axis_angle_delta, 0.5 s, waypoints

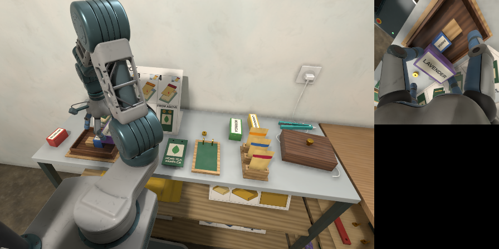R 420 187 89, 1 -2 -100, 100 4 1, 88, tips 0 -52 157, 97 0 156, 0 55 158, -98 0 156. Base. Camera -151 -226 662, 75 10 -65, 16 -99 3

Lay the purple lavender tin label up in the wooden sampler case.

position: 0.2 0.0 -3.1; gripper: 7.3; thumb: 0.0 1.5 -0.3; index: 0.1 0.0 0.0; middle: 0.0 -2.3 -0.5; ring: -0.1 0.0 0.0
base: 0.0 0.0 0.0
